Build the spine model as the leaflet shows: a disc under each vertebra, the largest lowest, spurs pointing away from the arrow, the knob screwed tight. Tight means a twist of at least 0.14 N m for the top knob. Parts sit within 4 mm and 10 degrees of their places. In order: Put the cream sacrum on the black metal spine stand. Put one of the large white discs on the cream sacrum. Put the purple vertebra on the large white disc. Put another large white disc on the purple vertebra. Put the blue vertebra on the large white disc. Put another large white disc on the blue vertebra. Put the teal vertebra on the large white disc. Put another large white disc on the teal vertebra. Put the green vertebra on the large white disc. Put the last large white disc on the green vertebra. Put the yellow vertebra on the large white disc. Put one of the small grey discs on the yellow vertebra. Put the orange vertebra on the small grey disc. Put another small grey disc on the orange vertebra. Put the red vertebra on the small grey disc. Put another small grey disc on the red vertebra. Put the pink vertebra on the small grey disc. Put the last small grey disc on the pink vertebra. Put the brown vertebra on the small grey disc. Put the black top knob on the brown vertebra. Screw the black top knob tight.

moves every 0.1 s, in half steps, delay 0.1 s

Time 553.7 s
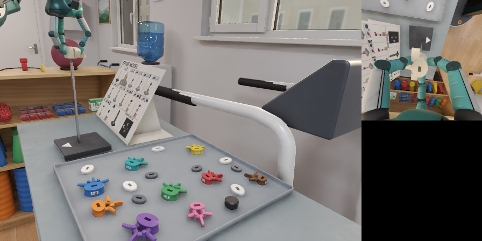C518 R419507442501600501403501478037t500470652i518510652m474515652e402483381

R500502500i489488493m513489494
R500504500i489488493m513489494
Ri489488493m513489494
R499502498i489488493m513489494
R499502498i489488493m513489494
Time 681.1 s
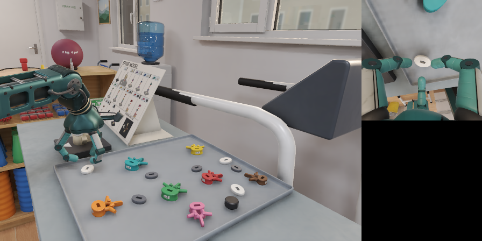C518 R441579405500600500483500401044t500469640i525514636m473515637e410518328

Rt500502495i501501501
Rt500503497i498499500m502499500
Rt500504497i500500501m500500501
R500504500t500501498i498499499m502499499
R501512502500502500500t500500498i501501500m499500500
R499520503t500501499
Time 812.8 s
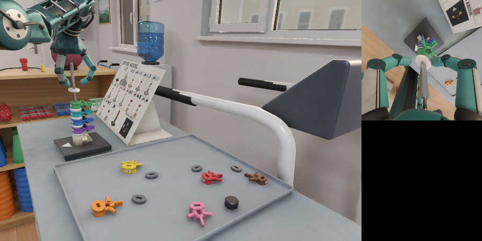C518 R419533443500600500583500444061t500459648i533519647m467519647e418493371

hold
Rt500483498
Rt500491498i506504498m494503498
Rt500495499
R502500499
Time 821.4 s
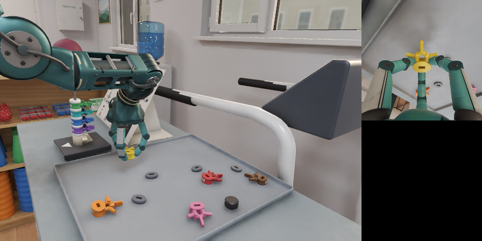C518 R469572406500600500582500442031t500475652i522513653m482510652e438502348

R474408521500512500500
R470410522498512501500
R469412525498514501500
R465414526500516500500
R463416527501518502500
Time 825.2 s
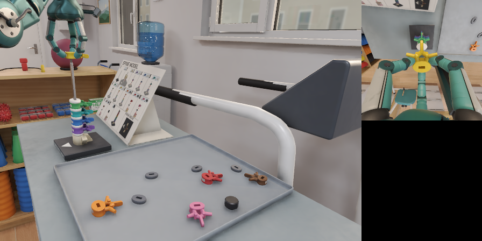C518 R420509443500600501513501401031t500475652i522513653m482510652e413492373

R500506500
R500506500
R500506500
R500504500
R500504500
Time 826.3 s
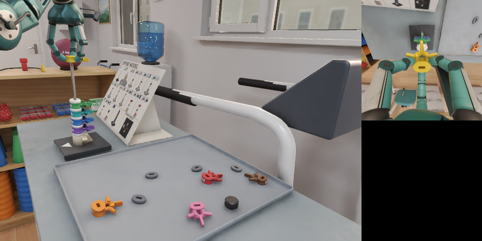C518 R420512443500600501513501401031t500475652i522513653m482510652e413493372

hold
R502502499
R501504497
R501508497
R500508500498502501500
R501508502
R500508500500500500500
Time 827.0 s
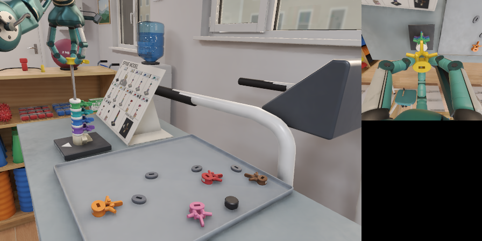C518 R420513442500600500512500401031t500475652i522513653m482510652e413494371

R500508500
R502508499
R502508499
R502508499
R500508500
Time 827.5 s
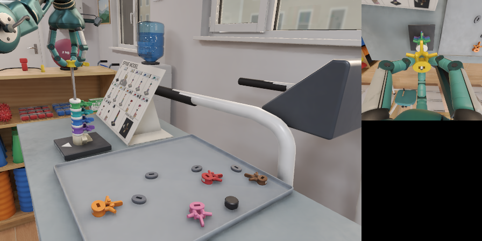C518 R420515443500600500512500401031t500475652i522513653m482510652e413494371

hold
hold
hold
R502502499
R502508499
R500518500
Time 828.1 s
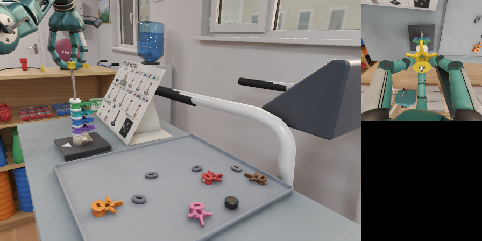C518 R420517443500600500512500401031t500475652i522513653m482510652e412495370

R500524500
R502526499
R502526499
R502528499
R502528499
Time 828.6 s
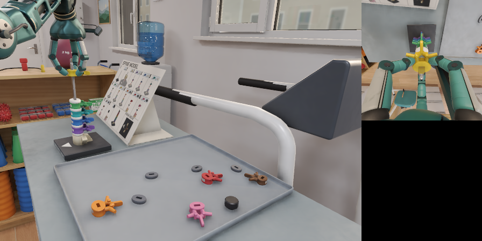C518 R420523443500600500512500401031t500475652i522513653m482510652e412497368

R502526499
R501526497
R501528497
R499526498
R500520500
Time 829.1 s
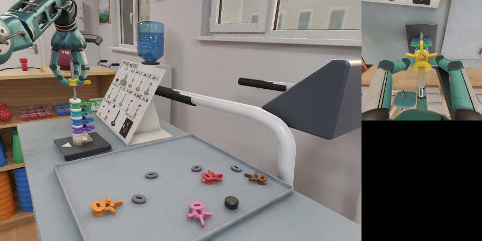C518 R420530443500600500512500401031t500475652i522512653m482510652e412499366

R502512499
hold
hold
hold
Rt500500501i498499500m501499500
Rt500487505i511507504m487507505
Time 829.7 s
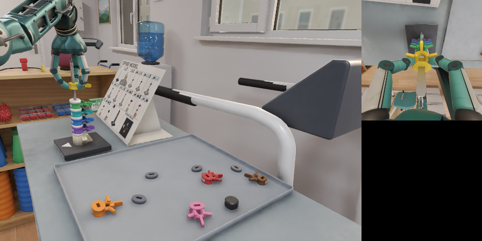C518 R420532443500600500512500401031t500475652i522512653m482510652e412500365

Rt500468506i528517505m473515506
Rt500450501i540523503m455526502
Ri541524497m459524497
Rt500473495i529517494m469518494
Rt500487496
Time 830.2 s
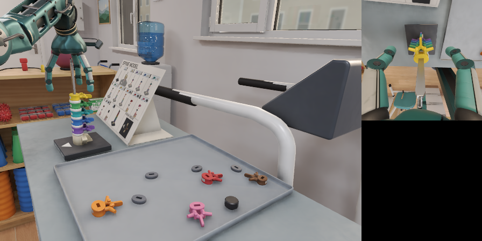C518 R420532442500600500512500401129t500426656i563536656m438536656e412500365

Rt500491497
hold
Rt500497499
hold
R506498498t500501500
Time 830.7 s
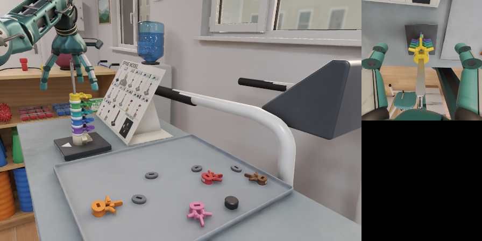C518 R420532442500600500512500401148t500414652i573542652m427542653e412500365

R517496494
R535490485
R552486478
R542488482
hold
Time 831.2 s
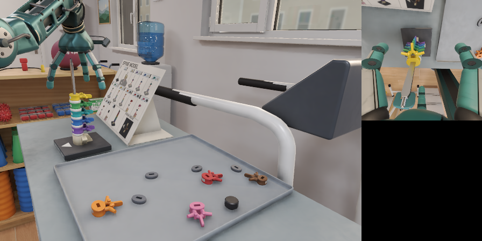C518 R428530439500600501512501401148t500416652i573542652m427542653e415500364

R504500499
hold
R500500500t500502500i498499500m501499500
R527502487t500508500i494496500m506497500
R563504470500498500500t500512500i490494500m510494500
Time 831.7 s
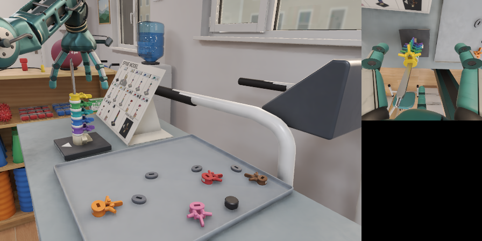C518 R429530439500600500512500401148t500417652i572541653m428541653e416500363

R578516453500494500500t500511500i490494500m510494500
R576528446500488500500t500508500i490494500m509495500
R563540440500482500500t500506500i490494500m509495500
R551544436500478500500t500505500i490494500m509495500
R543548432500478500500t500505500i490494500m509495500
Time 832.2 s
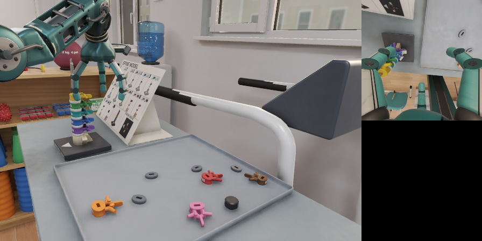C518 R448537425500600501522501403116t500432653i556532653m443533653e423504355

R543548432500478500500t500507500i490494500m509495500
R545548432498476501500t500508500i490494500m510494500
R545548432498476501500t500509500i490494500m510494500
R545548432500476500500t500508500i490494496m510494499
R545548434500476500500t500508500i490494491m510494493
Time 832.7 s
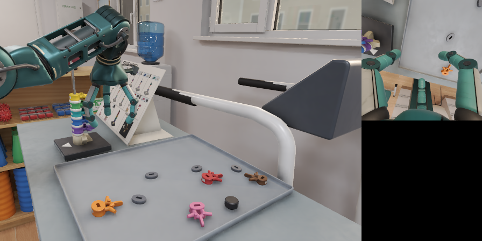C518 R459550407500600501543501410086t500443653i541524653m457525653e427510343

R545548434500476500500t500508500i490494487m511494489
R547548433499476498500t500510498i490494487m510494485
R547550433499476498500t500512493i491495492m510494490
R545552432498478501500t500512489i497498496m508495494
R543554434498478501500t500511487i497498499m503498498
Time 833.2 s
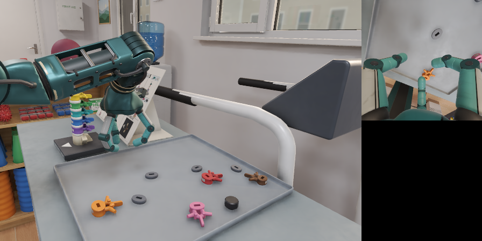C518 R471563389500600501562501421051t500459649i526515637m473515638e430512334

R540554438500478500500t500512490i497498500m503498499
R537554445499482498500t500509494
R530552456499486498500t500503501i498499499m503498499
R522540468499490498500t500501501i491495495m510494495
R514526480t500496500i499500500m500500501
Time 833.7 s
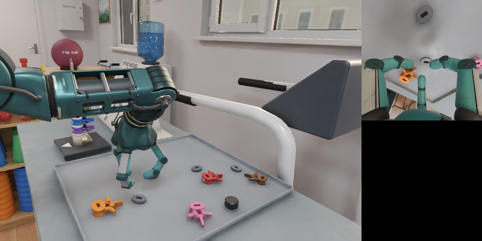C518 R481577375500600501574501432036t500472638i522513636m478513636e436510330

R507512491500498500500t500503498i501501501m498501501
hold
hold
hold
hold
R500504500
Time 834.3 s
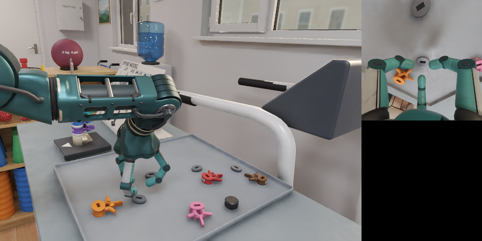C518 R482579373500600501575501434035t500474637i522513636m478513636e438510330

R502510499497500499500
R504518499
R504524500
R502528499
R502528499
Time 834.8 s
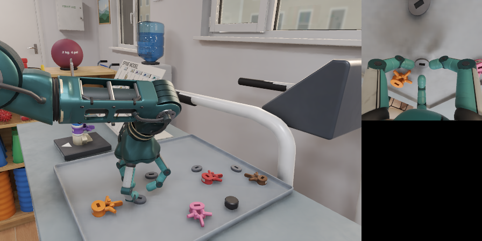C518 R482583373500600500575500434035t500474637i522513636m478513636e439509331

R502522499
R500512500
R500506500
hold
hold
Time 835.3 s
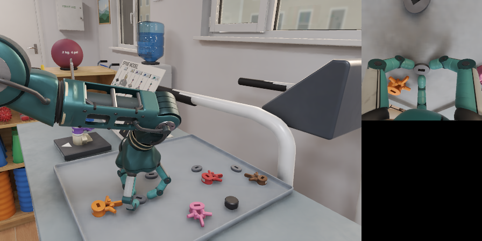C518 R483587373500600500575500434035t500474637i522513636m478513636e441508331

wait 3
R500502500
R500504500
hold
R500502500
hold
hold
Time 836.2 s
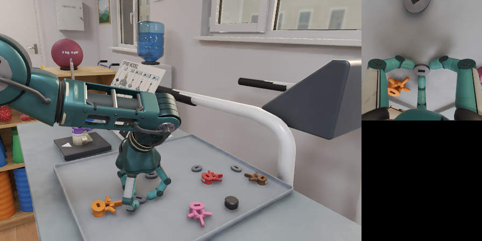C518 R483588373500600500575500434035t500474636i522513636m478513636e441507332

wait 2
Rt500505500i496498500m504498500
R500504500
Ri496498500m504498500
R500502500t500498500i500500501m500500501
Rt500500499i498499498m502499498
hold
Rt500502499i497498498m503498498
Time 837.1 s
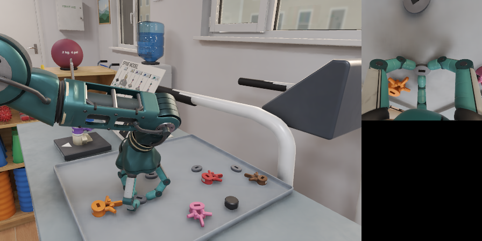C518 R483588373500600500575500434028t500477636i519511636m480511636e441507332

hold
Ri498499500m503499500
hold
hold
hold
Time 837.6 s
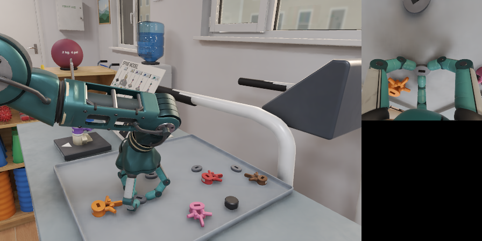C518 R483588373500600500575500434028t500478635i519511636m481511636e442507332

R500492500
R496480501500502500500
R491460510
R483444517500504500500
R473432531500506500500t500501500
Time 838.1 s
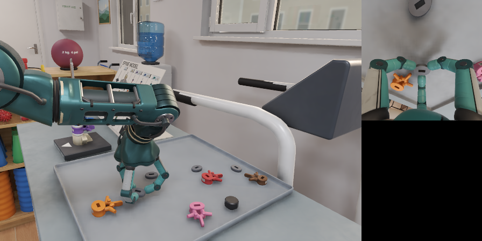C518 R482582374500600500574500433028t500478636i519511636m481511636e439509331

R462430540500508500500
R459430545500510500500i497499499
R458430548501510502500
R459432550501510502500m503499498
R459434550501512502500
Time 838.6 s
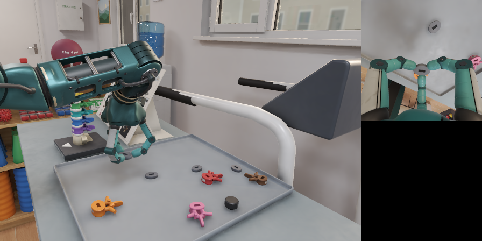C518 R472564385500600500568500427028t500478636i519511636m481511636e432512332

R456434549501512502500
R455434549500512500500
R453436552500512500500
R453436552500512500500
R453438552501514502500
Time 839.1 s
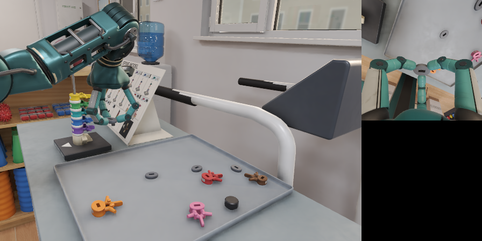C518 R461548397500600500561500421027t500478636i519511636m481511636e428511338

R453438552501514502500
R453438552500514500500
R452438553500514500500
R452440555503514501500
R452440555503514501500
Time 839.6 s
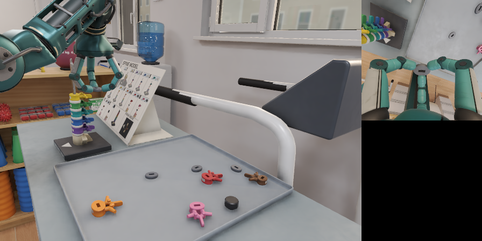C518 R447530412500600500549500413027t500478636i519511636m481511636e426507348

R452438553500514500500
R453438552500514500500
R452442555500516500500
R451448557500516500500
R446460561500516500500
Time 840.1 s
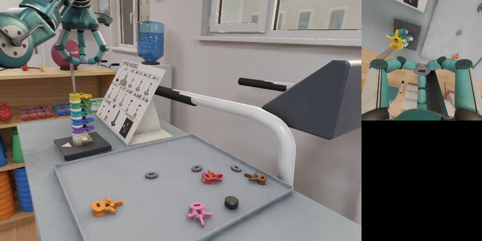C518 R436515425500600500538500407027t500478636i519511636m481511636e423500362

R442476563500518500500
R444496560502514499500
R453510550502510499500
R469514535
R484512519
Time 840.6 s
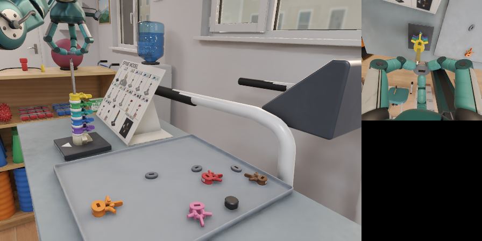C518 R421511442500600500525500403027t500478636i519511636m481511636e415493372

R495508508
hold
hold
hold
hold
hold
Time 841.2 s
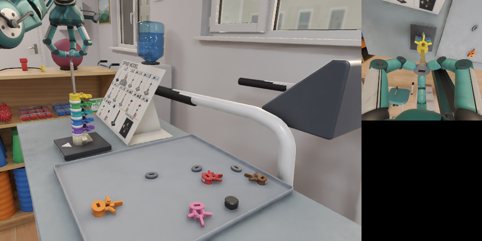C518 R420513444500600501525501403027t500478636i519511636m481511636e414492373

hold
R501500497500502500500
R502502495500504500500
hold
R501502497500502500500
R502502499
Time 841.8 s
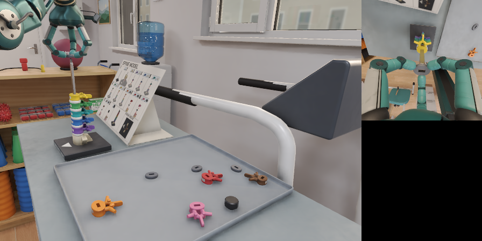C518 R420513443500600501523501403027t500478636i519511636m481511636e414493372

R502504499
R500504500
R500504500
R500504500
R500504500
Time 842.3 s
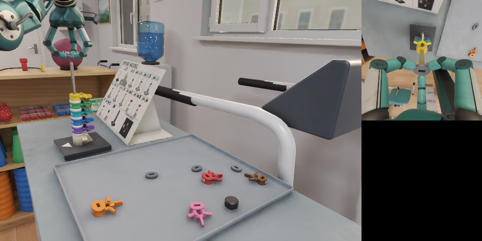C518 R420514443500600501522501403027t500478636i519511636m481511636e414493372

R500504500i498498498m502499499
R500504500
R500506500
R500506500
R500506500
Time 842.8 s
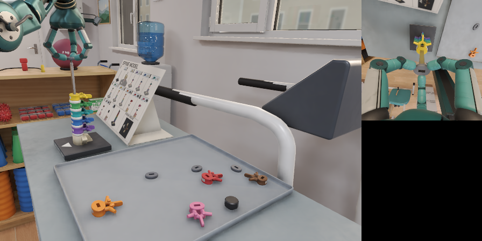C518 R420515443500600501522501403027t500478636i519511636m481511636e414494371

R500504500
R500504500
R500504500
R499504498
hold
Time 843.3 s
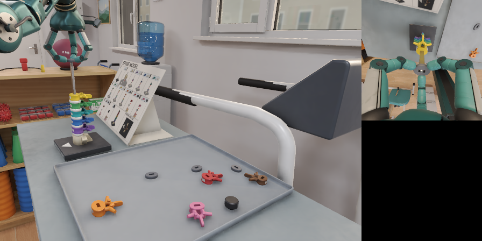C518 R420516443500600501522501403027t500478636i519511636m481511636e414494371

hold
R500500500
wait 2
R500502500
R500504500
R500506500t500502499i499499500m502499500
R500508500
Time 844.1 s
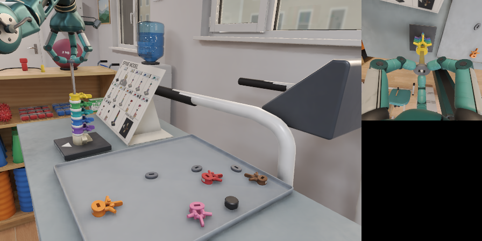C518 R420517443500600501522501403027t500478636i519511636m481511636e413495370

R500510500
R499508498
R499508498
R500508500
R500508500
